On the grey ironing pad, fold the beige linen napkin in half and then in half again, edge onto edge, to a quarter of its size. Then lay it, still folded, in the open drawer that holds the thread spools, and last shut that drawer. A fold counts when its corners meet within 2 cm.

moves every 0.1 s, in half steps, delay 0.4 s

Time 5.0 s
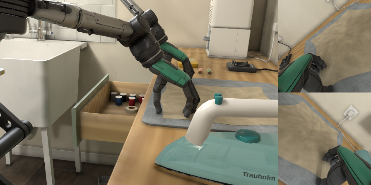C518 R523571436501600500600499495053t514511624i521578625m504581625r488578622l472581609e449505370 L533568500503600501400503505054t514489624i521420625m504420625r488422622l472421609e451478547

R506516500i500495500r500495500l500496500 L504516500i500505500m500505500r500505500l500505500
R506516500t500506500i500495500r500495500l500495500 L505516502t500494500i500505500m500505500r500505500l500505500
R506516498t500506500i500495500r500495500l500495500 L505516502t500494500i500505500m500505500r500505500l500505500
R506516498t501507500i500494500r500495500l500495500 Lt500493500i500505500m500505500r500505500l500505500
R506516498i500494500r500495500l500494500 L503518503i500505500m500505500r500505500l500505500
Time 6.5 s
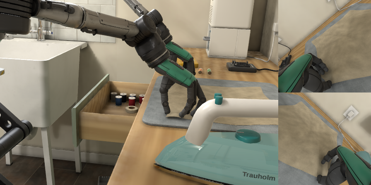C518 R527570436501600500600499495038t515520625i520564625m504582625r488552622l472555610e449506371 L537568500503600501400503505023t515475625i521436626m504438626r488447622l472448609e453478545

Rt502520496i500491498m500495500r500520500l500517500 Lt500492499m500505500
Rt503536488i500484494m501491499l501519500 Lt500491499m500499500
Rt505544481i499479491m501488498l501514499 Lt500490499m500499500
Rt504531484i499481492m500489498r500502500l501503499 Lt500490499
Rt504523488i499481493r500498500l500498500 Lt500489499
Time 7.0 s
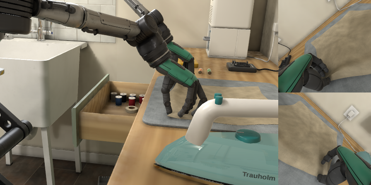C518 R527570436500600500600500495037t515521625i521563625m504582625r488547621l472550610e450506372 L538568500503600501400503505010t515467625i521439625m504446625r488453622l472451609e453479544

Rt504523487m500495499r500496500l500497500 L504518505r500498500l500499500
Rt504524487i496479492m500496500r500496500l500496500 Lt502477491i499509497m500506497r500496500l500496500
R501510504i492482493m500496500r500496500l500496500 L506514504t505461482i499519493m501511495r500497500l500497500
Rt505523487i493480491r500496500 L506510504t506455474i499522491m501513494r500499500l500499500
Rt508524487i499476490m500496499r501495500l500497500 L504506505t506461477r500501500
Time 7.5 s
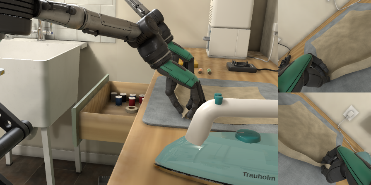C518 R528571435501600500600499495002t516546619i522557623m504569623r487565621l473567609e450506372 L538568499502600501400502505007t515464626i521439625m504446625r488453622l472451609e453478544

R502510493 Lt506468479
R501510497t508525486m500496499l500498500 L503506503i501520491
R502510499t508527485i497475489m500496499r500496499l500498500
Rt508527484r500496499l500498500
Ri497474488m500496499r500496499l500498500 Lt506470480
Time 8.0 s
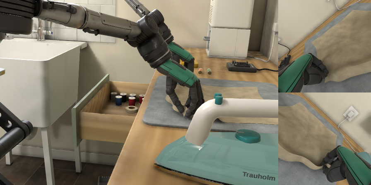C518 R528571436501600500600499495000t511548619i521555625m504565623r486562622l472561609e449506372 L538568500502600501400502505000t514448622i519444624m504451623r488450622l472448609e453478544

Rt508528483i497473487m500496498r501495499l500498500 Lt506471481
Rt509529483
Rm501496498
hold
Rm500495499l500499500 Li496519491
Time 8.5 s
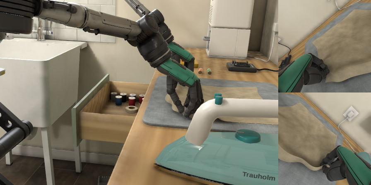C518 R528570436501600500600499495000t511548620i521555626m504562623r486559622l472558609e450505372 L538568500503600501400503505000t515444621i523444625m504452623r488451622l472449609e453478544

R499504498 L499500498t506473482
R497494499i496473487 L497486499t505483488i496512494m501505498
R496482500r501497499 L496472500t502495496i496503498
R492470501t508529483i496472487 L492468501
R492466501 L491468499i497506497
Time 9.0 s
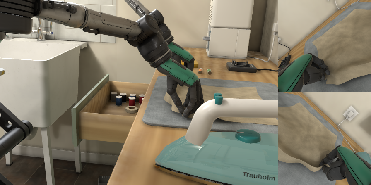C518 R528570435501600500600499495000t512549620i523554626m504562623r487557622l472556609e449505372 L538569500502600501400502505000t516429613i524454621m504457621r488451622l472449609e453479544

R494470500t509529482r501497499l500499500 L491472499i498508496
R496478500t509530481i496471486m501494497r501496499 L496480500
L498492501t503499499i499506497m499500500r500498500l500498500
R498498501 Lt502505504i501503499m499498501
Lt501512508i501499500m499496502l500499500
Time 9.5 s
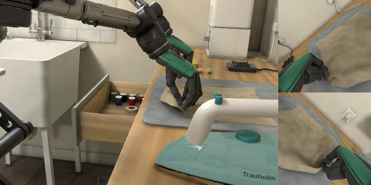C518 R527565435500600500600500495000t511549621i522555627m504562624r487556622l472555609e449503370 L537563500502600502400502505000t515425610i522453620m505458620r488451622l472449609e451476546

Lt500518511i501494502m499494503
Lt499524513i501491503m499492504
L499500498t498525512i502490503m499491504r500499500l500499500
L498500494t496535513i502484504m498483505r499490501l498489502
L495502493500502500500t497546513i503475503m497470505r500479501l497477502
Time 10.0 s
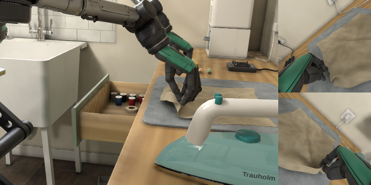C518 R526563435500600500600500495000t511549621i523555627m505562624r487555623l472554609e449501370 L536560500502600502400502505000t514428612i522454620m504458621r488449622l472447609e450474547

L495502491500504500500t495553509i503474502m498465503r500476500l500472500
L495502491t497539503i501480500m500476500r501478499
R500500500 L494502489500502500500t501519499i499490500m501489499l502490498
L495504491500502500500i497496500m501496499r500494499l501496499
L495504491500504500500t502503499i497498500m501498500
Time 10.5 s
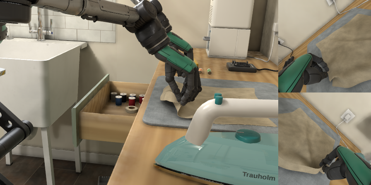C518 R526563435500600500600500495000t511549621i523555627m505562624r487555623l472554609e449501370 L536560499502600501400502506013t512461626i525432625m502435626r487434623l470430611e450474547

L495502491t502501499
L494502489500502500500i499500500m501500500
L494502489500502500500i499500501
L494502489500504500500
L495502491
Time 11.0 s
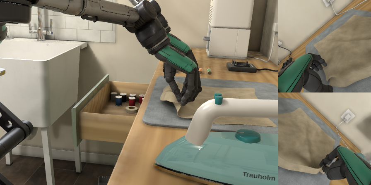C518 R526563435500600500600500495000t511549621i523555627m505562624r487555623l472554609e449501370 L534561497502600502400502508057t512489626i523418625m503417625r488417621l472415609e450474546

L495502491500502500500t501500499i499500500
L495502491500502500500
L494502489500504500500
L495502491
L495502491500502500500
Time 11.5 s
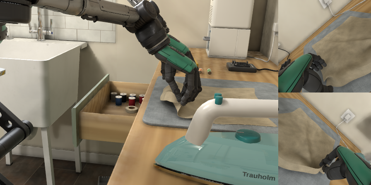C518 R526563435500600500600500495000t511549621i523555627m505562624r487555623l472554609e449501370 L533562494502600502401502511057t514489625i522417625m504417625r487417621l472414609e450474546

L495502493500502500500
L496502495
hold
hold
L500510500
